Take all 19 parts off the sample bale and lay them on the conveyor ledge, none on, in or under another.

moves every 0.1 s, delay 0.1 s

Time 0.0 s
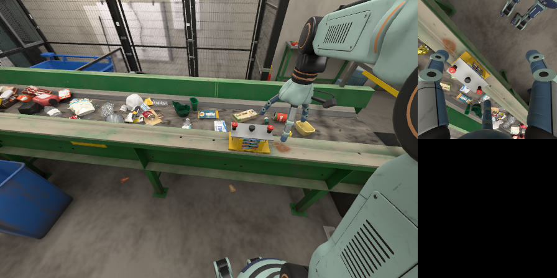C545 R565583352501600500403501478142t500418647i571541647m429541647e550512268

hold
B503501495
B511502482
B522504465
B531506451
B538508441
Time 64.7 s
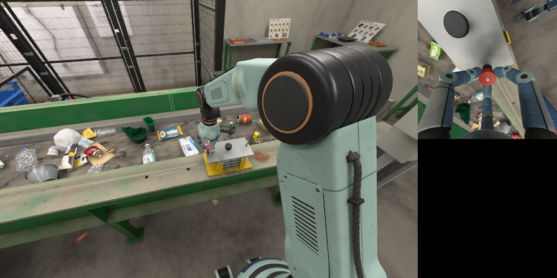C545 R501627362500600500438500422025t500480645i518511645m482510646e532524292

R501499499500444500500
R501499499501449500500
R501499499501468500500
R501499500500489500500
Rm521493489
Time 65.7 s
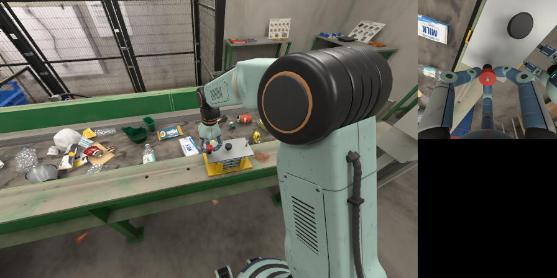C545 R501627362500600500523500403025t500480645i518511645m482510646e532524292

R501500500500545500500i502502500
R500500499500553500500
R500500499499555500500m498501500
R499500500499556500500t500498500i501500500
R500500501499556500500m498501500
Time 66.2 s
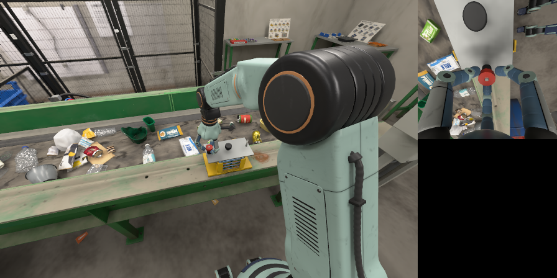C545 R501627362500600500447500415032t500476646i521513646m479512646e532524292

R500500500500555500500
R500500500500556500500t500499501i501501501
R500500500499555500500t500499501m499501501
R500500500499555500500i501501501
R500500500499555500500t500499500i501500500
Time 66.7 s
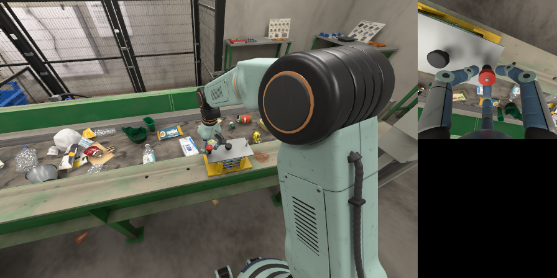C545 R501627362500600500400500505036t500474646i522513646m477513646e532524292

R500500500500556500500
R500500500500555499500
R500500500499555500500
R500500500499554500500
R500500500500556500500
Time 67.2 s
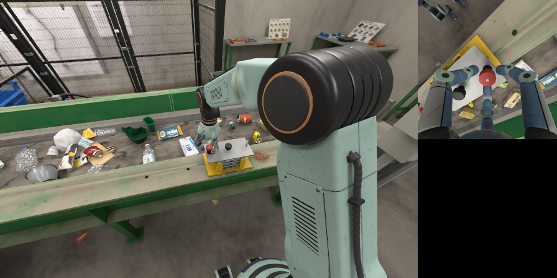C545 R501627362500600500454500589038t500473646i523513646m476513647e532524292

R500500500500556500500
R500500500500555500500
R500500500500554500500
R500500500500555500500
R500500500500556500500
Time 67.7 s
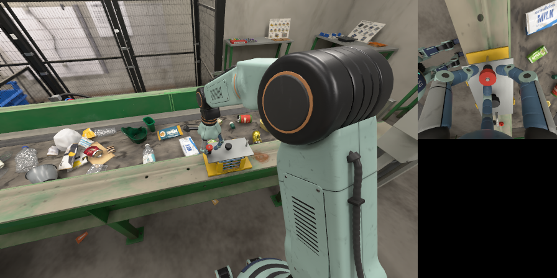C545 R501627362500600500554500584038t500473646i523513646m476514647e532524292

R500500500499555500500
R500500500499556500500
R500500500500555500500
R500500500500555500500
R500500500500556500500
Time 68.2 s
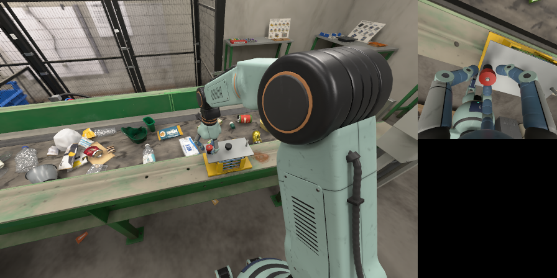C545 R501627362500600500600500495038t500473646i523513646m476514647e532524292

R500500500500556500500
R500500500499550500500
R500500500499531500500
R500500500500512499500
hold
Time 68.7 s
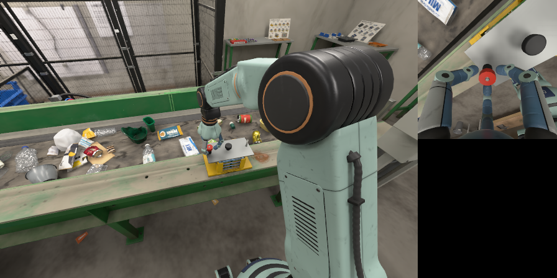C545 R501627362499600500558500418038t500473646i523513646m476513647e532524292

hold
R500500500500499500500t500505500i496498500m505497500
R500500500500497500500
R500500500500493500500t500505500i496498500m505497500
R500500500500487500500t500502499i497498499m504498498
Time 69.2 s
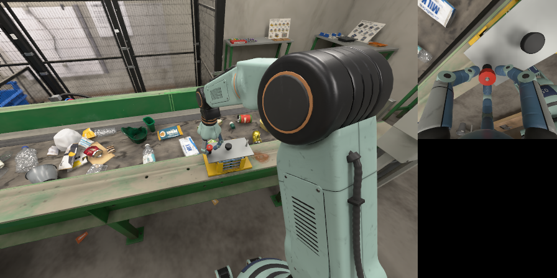C545 R501627362500600500558500418031t500477647i521512647m480512647e532524292

R500500500500471500500t500507497i491495496m509495496
R500500500500454500500t500511495i486492493m514492493
R500500500500446501500t500512495i486491493m515493492
R500499500500446501500t500513494i485490491m517492491
R500499500501445500500t500514494i483488490m519491490
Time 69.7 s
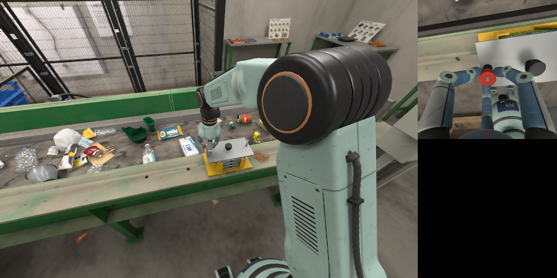C545 R501627362500600500595500468025t500479646i518511646m482509646e532524292

R500499500501446500500t500515493i482488489m520491489
R500499500500445500500
R500499500500445500500m520492489
R500499500500446500500
R500499500500445500500
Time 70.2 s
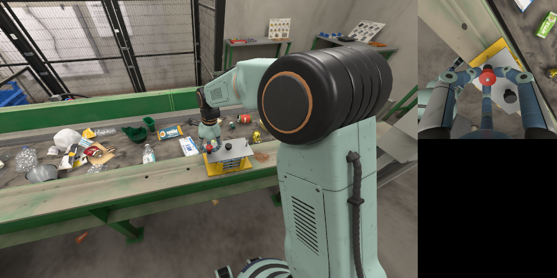C545 R501627362500600500575500566025t500479646i517511645m482509646e532524292

R500499500500446501500
R499499500500446501500
R499499500501445500500
R499499500501445500500i483487489m521493489
R499499500500445500500
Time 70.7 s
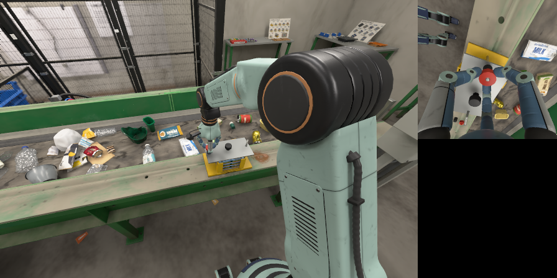C545 R501627362500600500482500598025t500479646i517511645m482509646e532524292

R499499500500445500500
R499499499500445500500
R499499499500445500500
R499499499500445500500
R499499499500445500500
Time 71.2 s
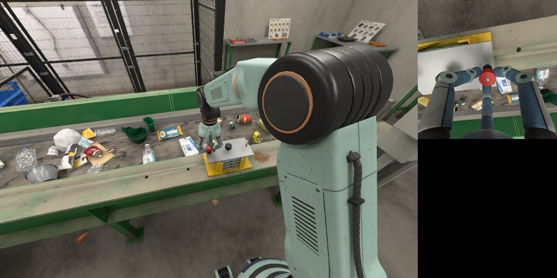C545 R501627362500600500406500534025t500479646i518511645m482509646e532524292

R499499499500446500500
R500499499500445500500
R500499499500446501500
R500499499500446501500
R500499499501445500500
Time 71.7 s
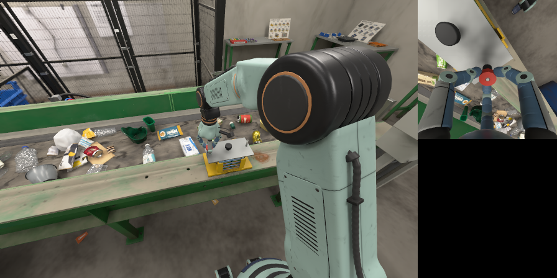C545 R501627362500600500423500437025t500479646i518511645m483509646e532524292

R500499499501445500500
R500499499500446500500
R500499499500449500500
R500499499500467500500i483486489m521494489
R501499499500488500500
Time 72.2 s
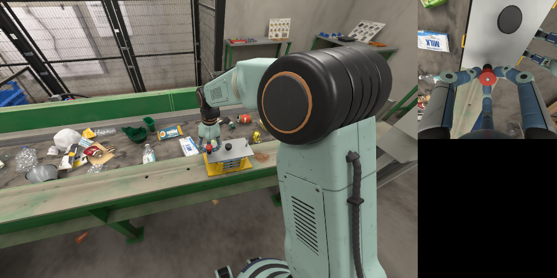C545 R501627362500600500513500401025t500479646i518510645m483509646e532524292

hold
hold
R501499500500503500500t500511495i486491493m515494493
R501499500500508500500t500504499i495497498m505498498
R501499500500526500500t500499500i501501500m499500500
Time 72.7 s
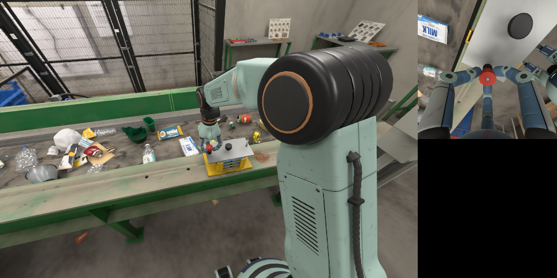C545 R501627362500600500522500402025t500479646i519509646m483510646e532524292

R501500500500545500500t500497500i502502500m497501500
R501500500500554500500t500497500i502502500
R500500500500556500500t500498500
R500500500499556500500
R500500500499556500500
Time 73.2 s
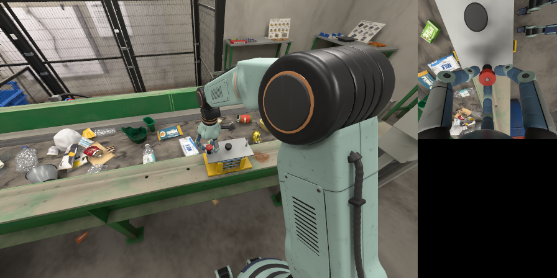C545 R501626362500600501456501410032t500476646i521511646m480512646e532524292

R500500501500555500500t500499500i501501500m498501500
R500500500500554500500m497501500
R500500500499555500500t500499500
R500500500499555500500t500499500i501501500
R500500500500555500500m499501500
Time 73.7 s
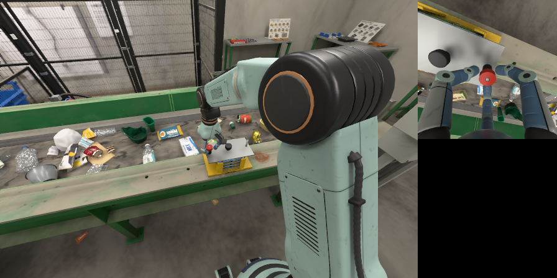C545 R501626362500600500400500505035t500474646i523512646m478513646e532524292

R500500500500555500500
R500500500499555500500
R500500500499556500500
R500500500500556500500
R500500500500556500500
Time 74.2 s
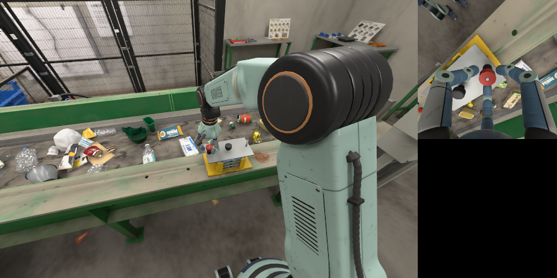C545 R501626362500600500454500589037t500474646i523513646m477513646e532524292

R500500500500555500500
R500500500500556500500
R500500500499555500500
R500500500499554500500
R500500500500555500500
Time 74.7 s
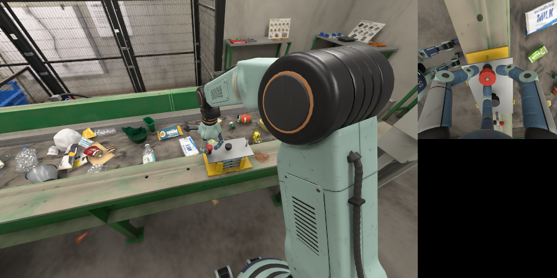C545 R501626362500600500555500584037t500474646i523513646m477514646e532524292

R500500500500556500500
R500500500500556500500
R500500500500555500500
R500500500500556500500
R500500500499555500500
